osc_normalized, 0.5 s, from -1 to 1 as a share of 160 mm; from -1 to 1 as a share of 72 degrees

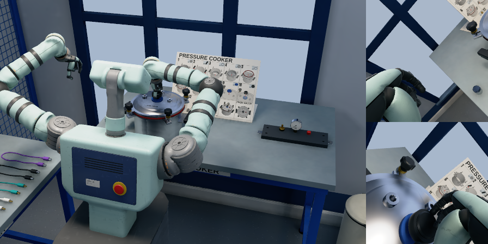R 576 43 1043, 0 -1 -100, 100 8 0, 32, tips 12 9 92, 13 70 92, 5 36 61. L 474 380 1142, -1 0 -100, -100 0 1, 37, tips 13 -5 95, 13 -73 96, 6 -36 62. Base. Camera -988 -570 1924, 81 26 -52, 30 -96 -1

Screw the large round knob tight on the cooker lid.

[0.007, 0.011, 0.002, 0.002, 0.004, 0.827, 0.21, 0.000, 0.000, 0.000, 0.000, 0.000, 0.000, 0.000, 0.000, 0.000, 0.000, 0.000, 0.000, 0.000, 0.000, 0.000, 0.08, 0.000, 0.000, 0.000, 0.000, 0.000, 0.000, 0.000, 0.000, 0.000, 0.000, 0.000, 0.000]
